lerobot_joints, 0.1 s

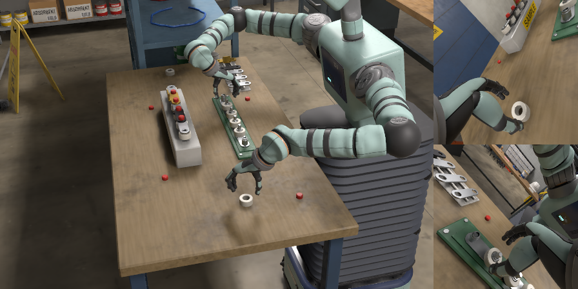R joints 90 60 -75 95 -108 135 5, 434 -208 73, 0 -1 -100, -100 -3 0, 50, tips 12 8 105, 20 71 106, 5 71 105. L joints 53 95 -50 115 101 -47 19, 495 321 49, 0 0 -100, -85 53 0, 54, tips 13 -6 105, 20 -73 106, 6 -73 105. Torso joints 190. Base. Camera 771 1465 936, -15 -83 -53, -98 20 -4
{"right_j1.pos": 90.1, "right_j2.pos": 59.9, "right_j3.pos": -75.3, "right_j4.pos": 95.4, "right_j5.pos": -108.4, "right_j6.pos": 135.4, "right_j7.pos": 5.2, "right_grip.pos": 62, "right_thumb_x.pos": 12.4, "right_thumb_y.pos": 7.8, "right_thumb_z.pos": 104.6, "right_index_x.pos": 20.3, "right_index_y.pos": 70.7, "right_index_z.pos": 105.6, "right_middle_x.pos": 5.0, "right_middle_y.pos": 70.8, "right_middle_z.pos": 105.5, "left_j1.pos": 53.3, "left_j2.pos": 94.6, "left_j3.pos": -50.1, "left_j4.pos": 115.4, "left_j5.pos": 100.7, "left_j6.pos": -47.5, "left_j7.pos": 19.2, "left_grip.pos": 67, "left_thumb_x.pos": 12.7, "left_thumb_y.pos": -6.1, "left_thumb_z.pos": 104.8, "left_index_x.pos": 19.7, "left_index_y.pos": -73.1, "left_index_z.pos": 105.6, "left_middle_x.pos": 5.6, "left_middle_y.pos": -73.0, "left_middle_z.pos": 105.2, "t1.pos": 190.0, "forward.pos": 0.0, "left.pos": 0.0, "turn_left.pos": 0.0}

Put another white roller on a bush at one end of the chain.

{"right_j1.pos": 96.7, "right_j2.pos": 61.9, "right_j3.pos": -83.0, "right_j4.pos": 93.3, "right_j5.pos": -111.0, "right_j6.pos": 140.0, "right_j7.pos": -9.3, "right_grip.pos": 63, "right_thumb_x.pos": 12.5, "right_thumb_y.pos": 7.5, "right_thumb_z.pos": 104.6, "right_index_x.pos": 20.3, "right_index_y.pos": 70.9, "right_index_z.pos": 105.6, "right_middle_x.pos": 4.9, "right_middle_y.pos": 70.9, "right_middle_z.pos": 105.5, "left_j1.pos": 52.7, "left_j2.pos": 94.4, "left_j3.pos": -50.2, "left_j4.pos": 116.2, "left_j5.pos": 96.8, "left_j6.pos": -47.1, "left_j7.pos": 23.4, "left_grip.pos": 67, "left_thumb_x.pos": 12.7, "left_thumb_y.pos": -6.6, "left_thumb_z.pos": 104.8, "left_index_x.pos": 19.7, "left_index_y.pos": -73.3, "left_index_z.pos": 105.6, "left_middle_x.pos": 5.6, "left_middle_y.pos": -73.2, "left_middle_z.pos": 105.2, "t1.pos": 190.4, "forward.pos": 0.0, "left.pos": 0.0, "turn_left.pos": 0.0}
